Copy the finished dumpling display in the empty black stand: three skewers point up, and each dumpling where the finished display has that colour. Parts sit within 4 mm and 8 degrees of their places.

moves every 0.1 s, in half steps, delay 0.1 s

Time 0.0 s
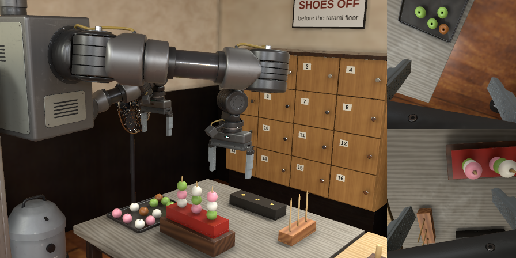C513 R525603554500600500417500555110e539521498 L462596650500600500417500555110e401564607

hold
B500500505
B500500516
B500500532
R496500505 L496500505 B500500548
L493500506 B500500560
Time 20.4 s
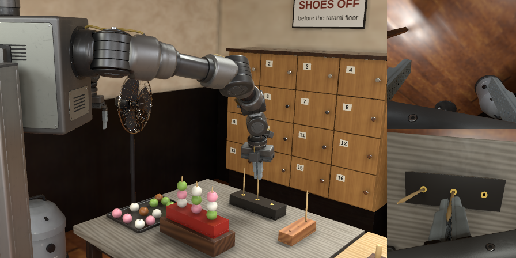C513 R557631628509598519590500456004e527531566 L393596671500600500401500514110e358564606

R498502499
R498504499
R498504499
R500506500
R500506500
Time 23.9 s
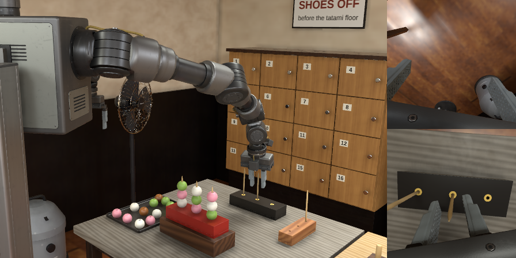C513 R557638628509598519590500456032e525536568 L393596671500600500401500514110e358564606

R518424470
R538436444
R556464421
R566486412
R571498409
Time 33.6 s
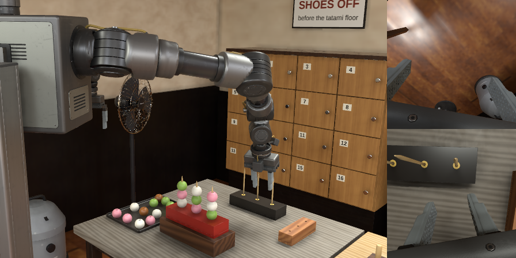C513 R556632607512597521587500451045e538528543 L394596671500600500401500514110e358563606

R389514528512522492500e491512529
R393518528511522494500e484520543
R396520525512520492500
R399518523512520492500
R391520523511522489500
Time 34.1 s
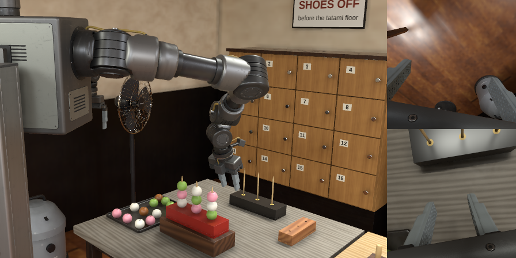C513 R526636613525592528575500434045e534533552 L393596671500600500401500514110e358564606

R385518520511522489500
R385512514511522489500e435546593
R390510503509522488500e421548596
R394510487509522488500e405554597
R397514473507522488500e386546602
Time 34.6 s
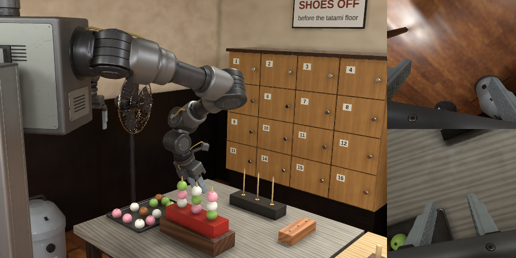C513 R498639616539587531561500421045e516545575 L393596672500600500401500514110e358564606

R405516462506520490500e365518618
R414512463504518489500e340482627
R423514460504516489500e325476617
R426514463502514488500e323486587
R436518467501512492500e352504552
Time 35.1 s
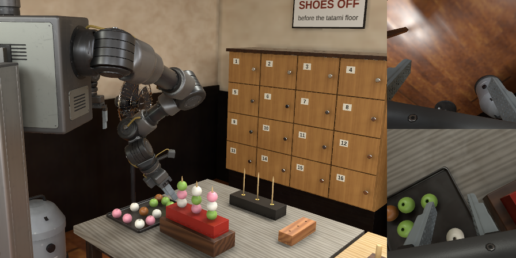C513 R477643608549582529550501413045e487546597 L393596671500600500401500514110e358563606

R456514481e402504527
R478512491499504497500e449504510
hold
hold
hold
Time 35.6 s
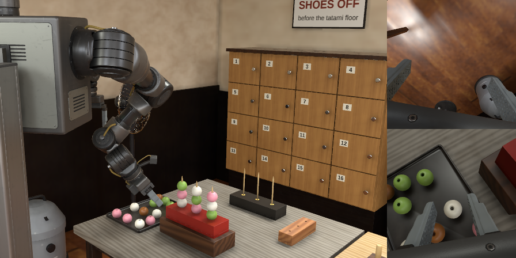C513 R467646603553580527545500411045e464546604 L394596671500600500401500514110e358564606

hold
R499508502
R502520505
R503536508
R503544508
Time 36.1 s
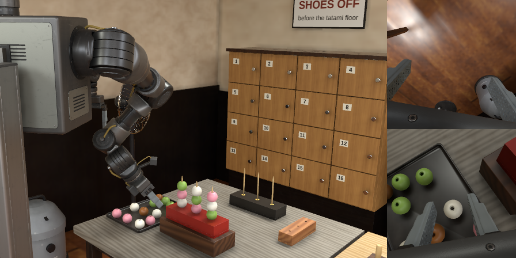C513 R467648604554580527545500411045e465548604 L393596671500600500401500514110e358564606

R502544505
R501536503
R500526500
R500516500
hold
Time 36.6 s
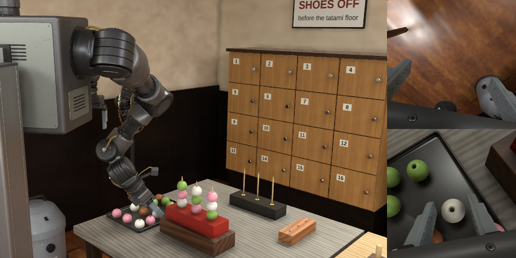C513 R468658605554580527545500411045e464554601 L393596671500600500401500514110e358564606

R500502500
hold
R498500499500500500479
hold
hold
hold
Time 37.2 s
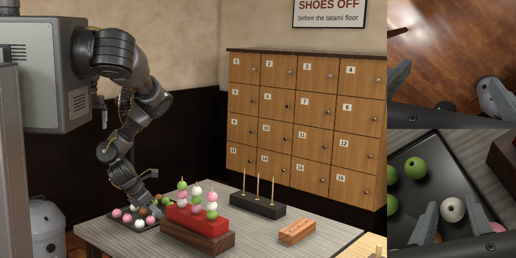C513 R468659605554580527545500411031e464555601 L393596671500600500401500514110e358564606

hold
R500498500500500500492
R500492500
R500480500
R504458501
R507436503500498500500e512450520
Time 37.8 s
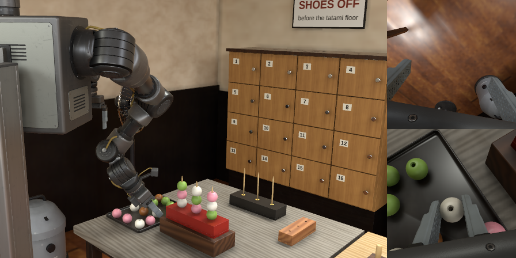C513 R468656605553580527546500411030e465552602 L393596671500600500401500514110e358564606

R528424515500494500500
R559430535500486500500
R583442551500480500500
R594456555500476500500e627440469
R598462552500476500500e654456439
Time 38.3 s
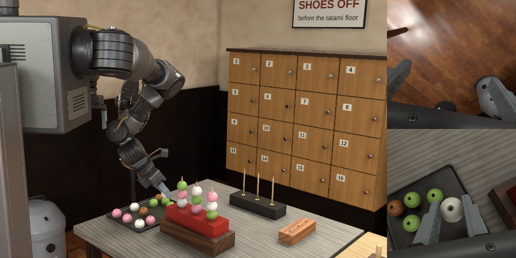C513 R478641611551580532553500415030e477537604 L393596671500600500401500514110e358564606

R603460550502476501500e667464410
R604456546502474501500e664464389
R605458540502474501500e650470375
R606458532502474501500e631478364
R605462521502474501500e610486358
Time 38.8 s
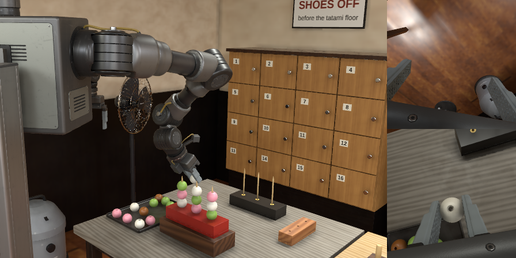C513 R505630625542580542571499430030e521527576 L393596671500600500401500514110e358564606

R608464514502474501500e590492361
R611462512502474501500
R607466517502476501500
R595472526502482501500
R572484525500490500500
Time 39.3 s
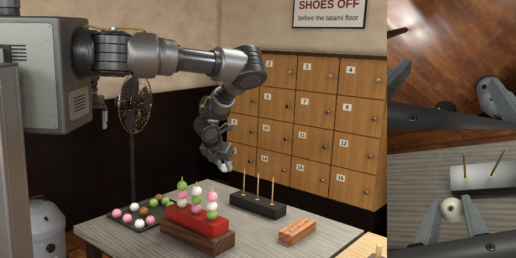C513 R530622628533580550583500445030e535523553 L394596671500600500401500514110e358564606

R549492523
R527498514500498500500
R510500506
hold
hold
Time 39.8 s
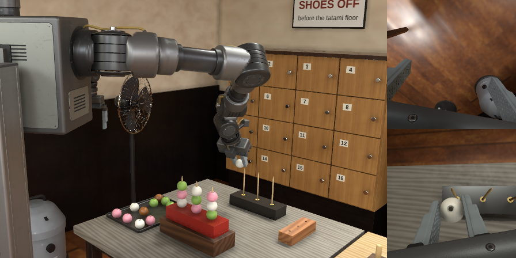C513 R542620633530580551586500449030e536523551 L393596671500600500401500514110e358564606

hold
R503502508
R510504519
R519506533
R526510540
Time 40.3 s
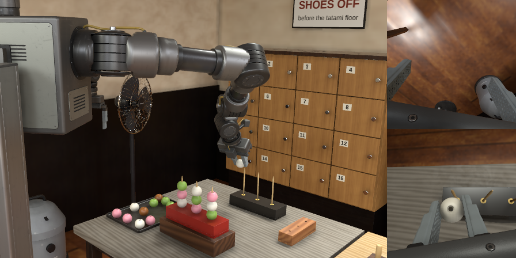C513 R543620634530580552586500449030e536523552 L393596671500600500401500514110e358564606

R521514534
R514518518
R506518507
R501518498
R499512497
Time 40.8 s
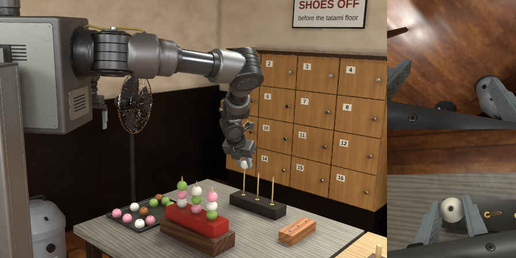C513 R547624641530580551586500449030e533526558 L393596671500600500401500514110e358564606

hold
hold
hold
R500512500
R500528500
R499548502
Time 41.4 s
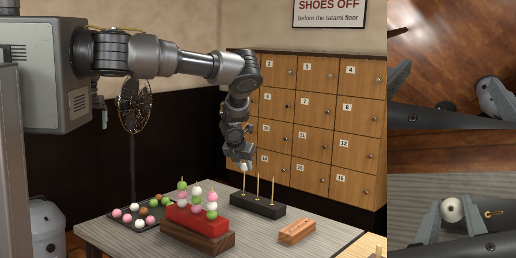C513 R547626641530580551586500449030e532528559 L393596671500600500401500514110e358564606

R499558502e480536524
R497566501e476542525
R498564499e477544521
R496562499e476546519
R497554501e475544516
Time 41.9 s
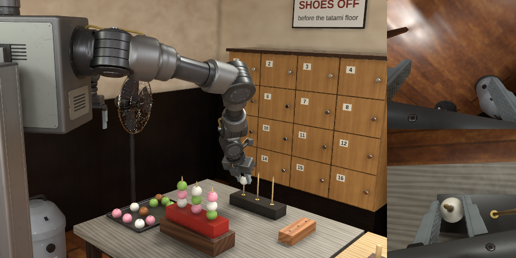C513 R547643641530580551586500449030e526539565 L393596671500600500401500514110e358564606

R499538502e480532512
R500522500501500498515
R500508500
hold
hold
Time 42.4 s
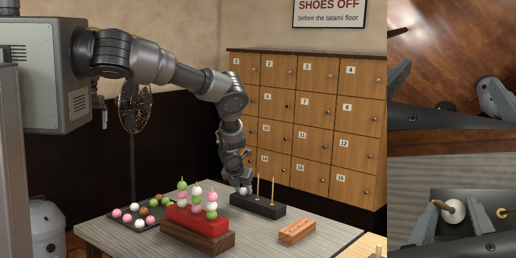C513 R547650641531580551586500449045e523544566 L393596671500600500401500514110e358564606

R501500498
hold
hold
hold
hold
Re505514482
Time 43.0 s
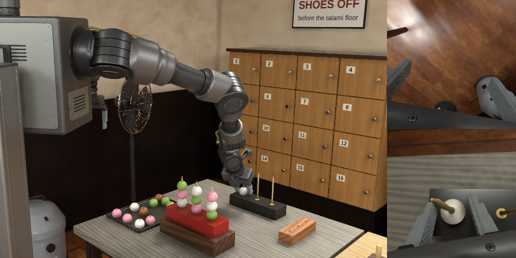C513 R547650641531580551586500449045e523544566 L393596671500600500401500514110e358564606

Re506524472
Re508526469
Re506524474
Re504526474
Re501526475
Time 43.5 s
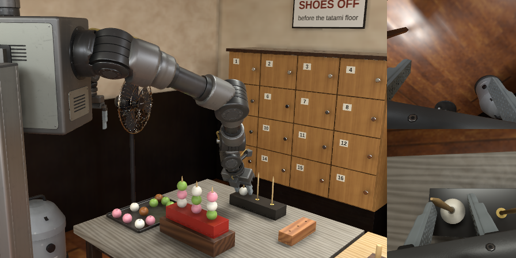C513 R547650641531580551586500449045e525550560 L393596671500600500401500514110e358564606

Re499528474
Re499528476
Re496528477
Re495528479
Re493530480
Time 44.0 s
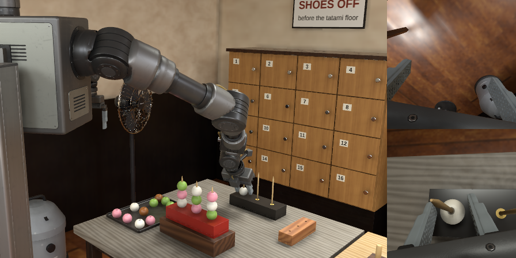C513 R547650641531580551586499449045e524556555 L393596671500600500401500514110e358564606

Re491530479
Re490530481
R498496495e495522479
R492488486e508508473
R480476473
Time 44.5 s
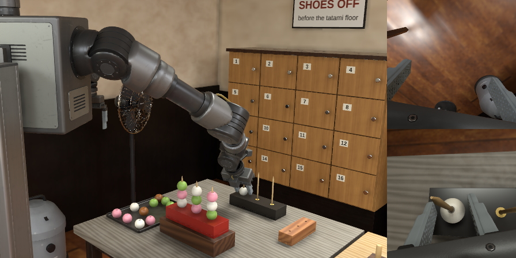C513 R547649641531580551586500449045e522563550 L393596671500600500401500514110e358564606

R465464457
R442460450502502501500
R412470456501504503500
R390486469499506502500
R381498480
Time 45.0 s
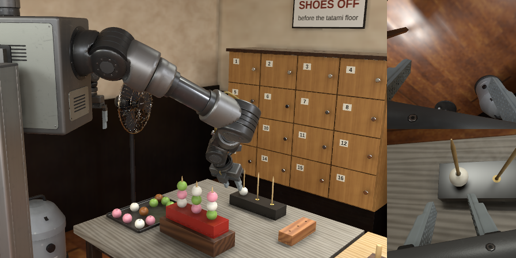C513 R530641630532580551585500447045e528560538 L394596671500600500401500514110e358564606

R380506489500506500500
R379508492500506500500
R380506490500508500500
R381502487500508500500
R380498478500508500500
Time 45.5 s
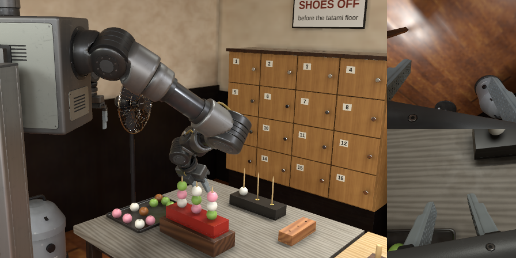C513 R503642627535580549582500442045e523567540 L393596671500600500401500514110e358564606

R382498468500506500500
R391500450500506500500
R408502428500506500500
R426502408498506499500
R441502396498506499500
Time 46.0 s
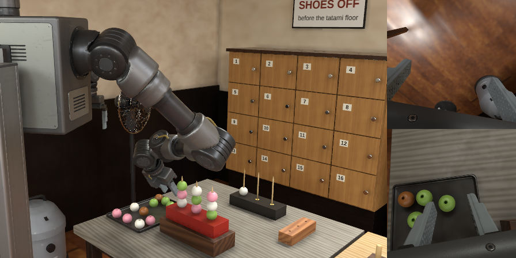C513 R476642615537580548578500438045e512579541 L393596671500600500401500514110e358564606

R451504398500506500500
R458510409
R461516429500504500500
R467518457
R477516481
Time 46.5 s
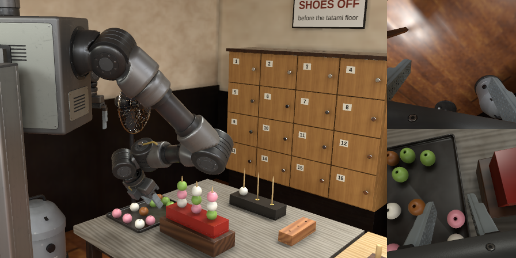C513 R465644592539580546576500435045e511581539 L393596671500600500401500514110e358564606

hold
hold
hold
hold
R500510500
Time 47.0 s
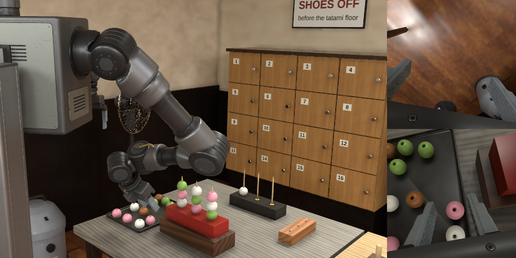C513 R463646591539580546576500435045e509582540 L393596671500600500401500514110e358564606

R500522500
R499536502
R499546504
R499546502
R500538500
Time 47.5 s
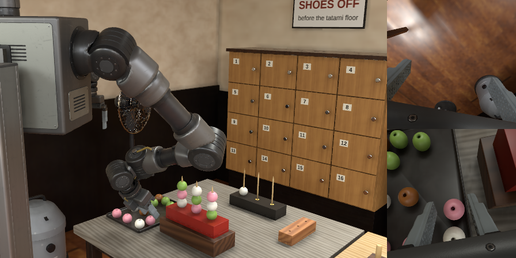C513 R463653591539580546576500435045e508581547 L393596671500600500401500514110e358564606

R500526500
R502514501
R501506498
hold
hold
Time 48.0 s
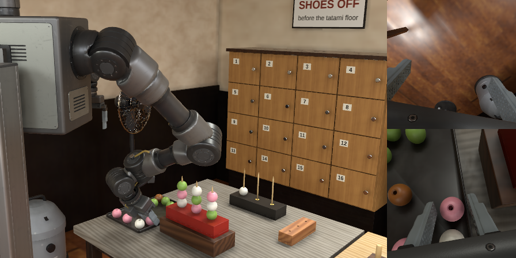C513 R463658591539580546576500435045e506579553 L393596671500600500401500514110e358564606

R500500500500500500479
hold
hold
hold
hold
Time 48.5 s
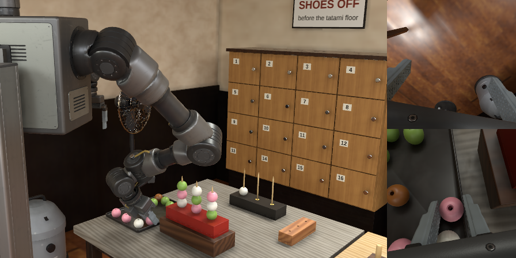C513 R463658591540580546576500435033e506579553 L393596671500600500401500514110e358564606

hold
hold
hold
hold
hold
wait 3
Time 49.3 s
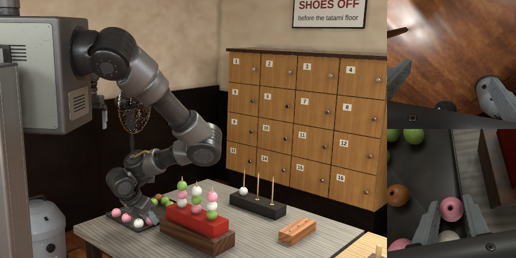C513 R463658591540580546576500435033e506580553 L393596671500600500401500514110e358564606

hold
hold
hold
hold
hold
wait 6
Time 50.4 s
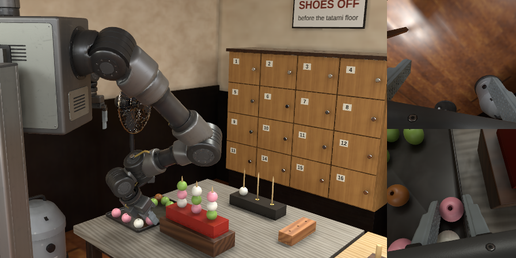C513 R463658591540579546576500435033e506580553 L393596671500600500401500514110e358564606

hold
hold
hold
hold
hold
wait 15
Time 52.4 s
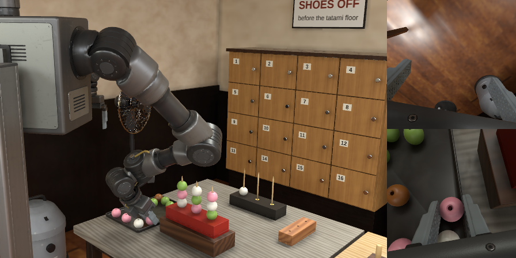C513 R463658591540579546576500435033e506580553 L393596671500600500401500514110e358564606

hold
hold
hold
hold
hold
hold
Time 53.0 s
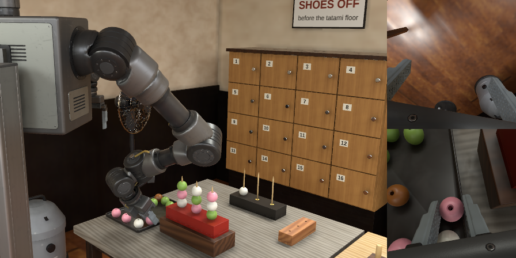C513 R463658591540579546576500435032e506580553 L393596671500600500401500514110e358564606

R497500501
R497490501
R499474504
R505444510499498502490
R514424518500498500500
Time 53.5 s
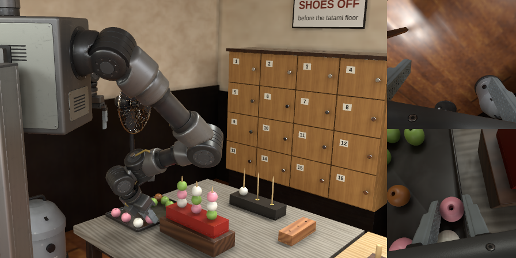C513 R463656592539580546576500435032e507580550 L393596671500600500401500514110e358564606

R537426544
R553440574503496499500
R565454593503494499500
R568460597500492500500
R571462594500492500500
